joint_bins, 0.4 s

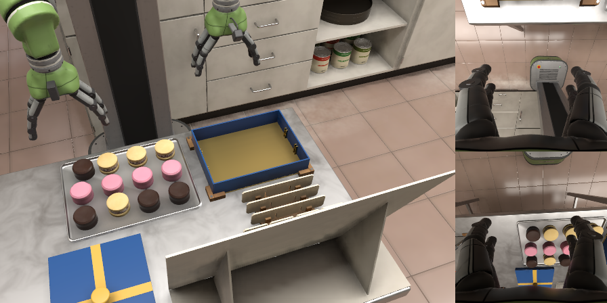R joints -6 -5 59 65 106 164 22, 504 -155 989, 0 0 -100, 0 100 0, 126, tips 18 -74 147, 18 74 147, -18 74 147, -18 -74 147. L joints 5 -48 95 64 56 -143 142, 397 224 989, 0 0 -100, 0 -100 0, 126, tips 18 74 147, 18 -74 147, -18 -74 147, -18 74 147. Torso joints 780. Base. Camera 1226 -34 1630, -63 20 -75, 29 96 1

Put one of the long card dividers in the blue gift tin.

128 126 130 129 128 129 127 255 128 128 128 128 128 128 128 128 128 128 128 128 128 126 129 130 128 128 128 255 128 128 128 128 128 128 128 128 128 128 128 128 128 180 148 127
